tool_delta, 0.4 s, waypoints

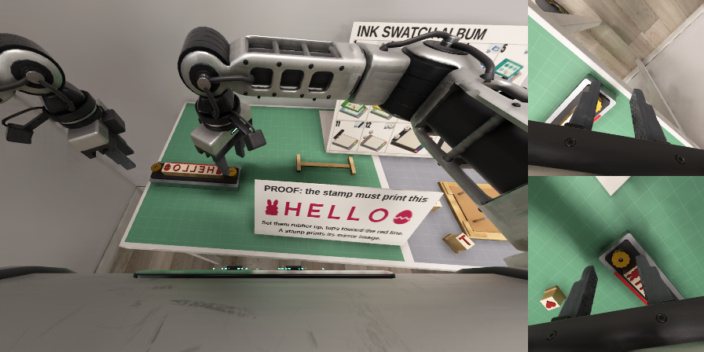R -72 327 238, 0 100 0, -53 0 -85, 48. L -327 338 256, 0 100 0, -44 0 90, 36. Base. Head 0 59. Camera 419, 0 86 52, 100 0 0

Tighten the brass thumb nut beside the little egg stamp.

R522480445500500474507 L500500500 B500500500
